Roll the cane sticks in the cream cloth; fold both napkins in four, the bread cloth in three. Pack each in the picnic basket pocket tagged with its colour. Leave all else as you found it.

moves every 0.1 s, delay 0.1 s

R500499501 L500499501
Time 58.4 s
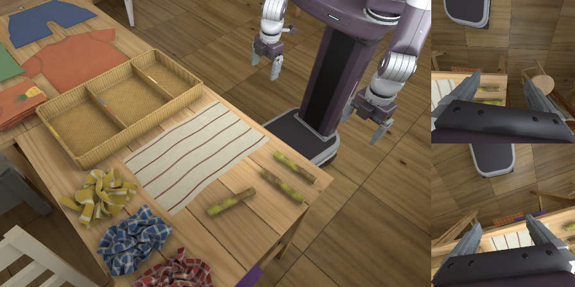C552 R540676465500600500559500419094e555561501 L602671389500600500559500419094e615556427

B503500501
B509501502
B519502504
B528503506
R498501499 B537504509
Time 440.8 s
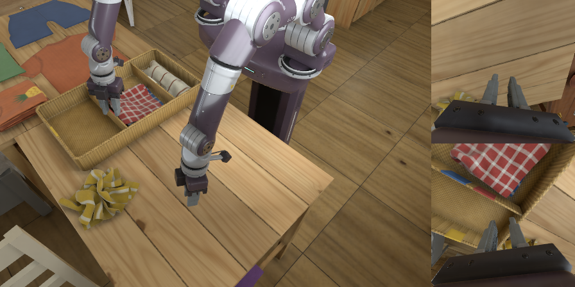C552 R410681414492599491599508492028e447570451 L479689342487598485528490405024e515577381

R503508468501485500500 L488501505500513498500
R504509469501486500496 L488500505500514498500
R504509469502486500500 L488500506500514498500
R503509469502486500500 L487500506500513498500
R503510471502486500500 L488501506500513498500
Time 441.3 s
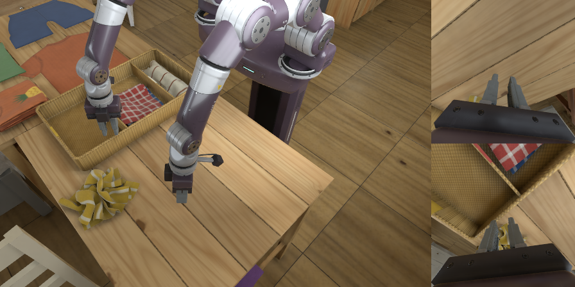C552 R412685396493600493598508519024e448581440 L472690344489599488504489401024e511579382

R503511473501487500500 L488500505499512498500
R502511477501489500500 L491500505500510499500
R501512482501491500500 L494500503500507499500
R501514488500494500500 L497499502500504500500
R501516492500496500500 L499499502500502500500
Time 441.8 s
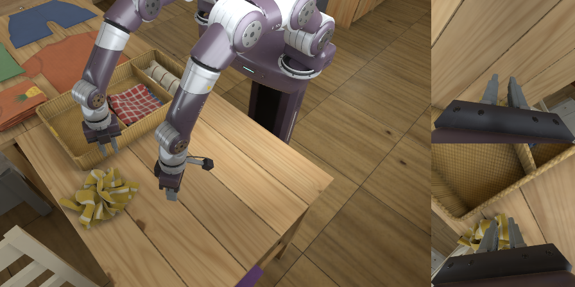C552 R413691382495600496591506541024e449595433 L466691346490599490484489402024e507582383

R500516495500497500500
R499517497500498500500 L500499501
R500515498500498500500
R500512498499498500500
R500508498
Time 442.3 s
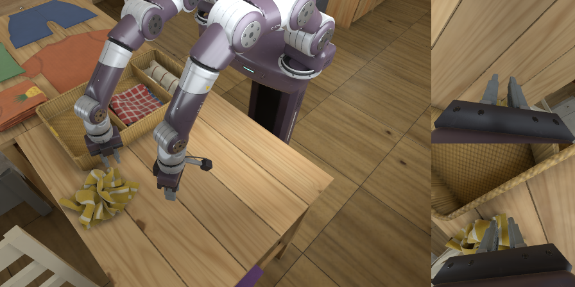C552 R413700379496600497589505546024e449607430 L466691347490599491482489402024e507582383

R500505499500499500500
hold
hold
hold
hold
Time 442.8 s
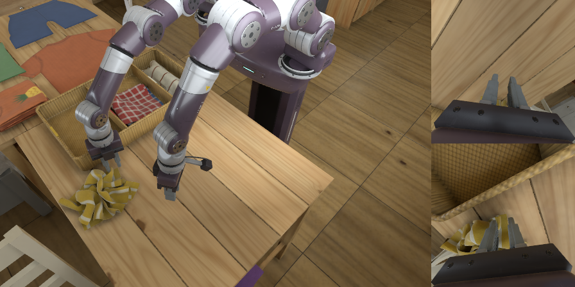C552 R413703378496600496588505548024e449611430 L466691347490599491482489402024e507582383

hold
R501499502
R500499503
hold
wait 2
R503500502
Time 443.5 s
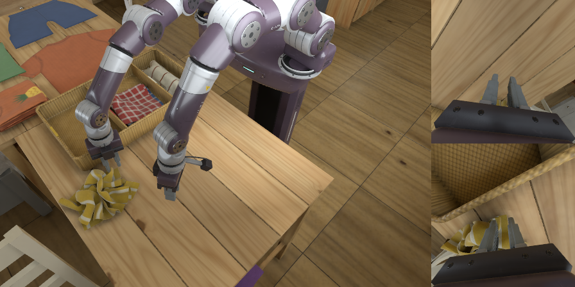C552 R413703379496600496588505547024e449610430 L466691347490599491482489402024e507582383

R506501503
R508503504
R509505505
R507507504
R503507503
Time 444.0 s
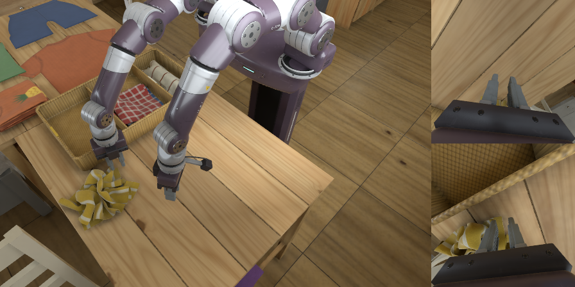C552 R416705380496600496588505547024e450608430 L466691347490599491482489402024e507582383

R499507500
R497506499
R496504498
R494502497
R495502498
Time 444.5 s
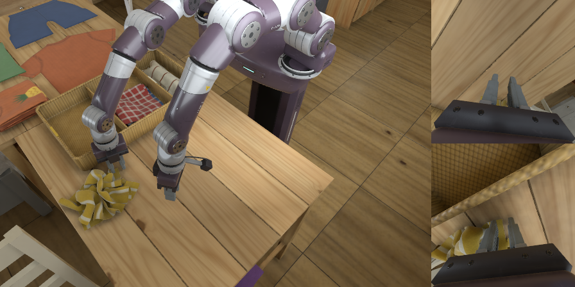C552 R415709379497600497588505548024e449613430 L466691347490599491482489402024e507582383

R497503500
R498503500
R500503501
R501503501
R501502501
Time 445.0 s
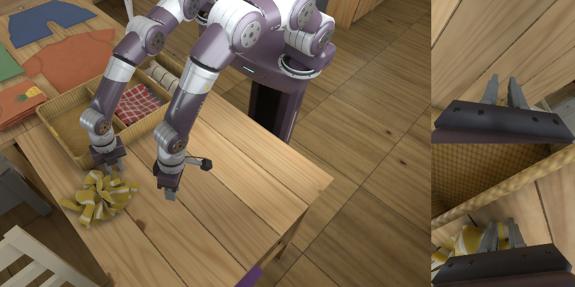C552 R413711378496600496588505547024e449618430 L466691347490599491482489402024e507582383

hold
hold
R501498502
R501494502
R501489502
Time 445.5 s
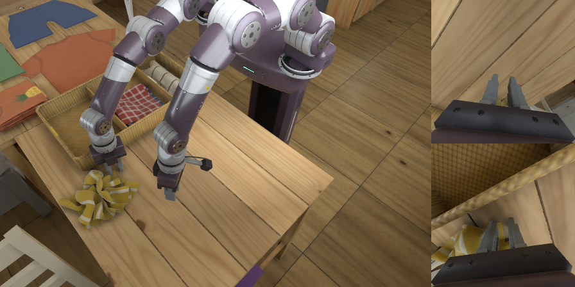C552 R413710378496600496588505547024e449618430 L466691347490599491482489402024e507582383

R501485501
R500485500
R499488499
R497494498499500501500
R496500498
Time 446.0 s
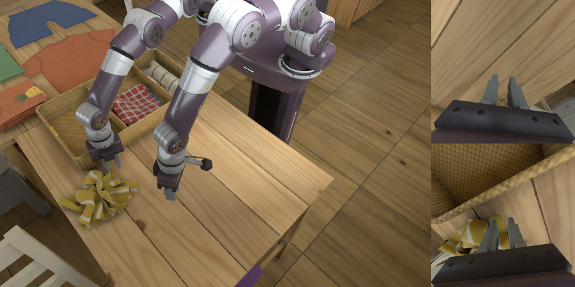C552 R412704378496600496588505547024e449612430 L466691347490599491482489402024e507582383

R498506499
R500509500
R501510501
R501509501
R500507501
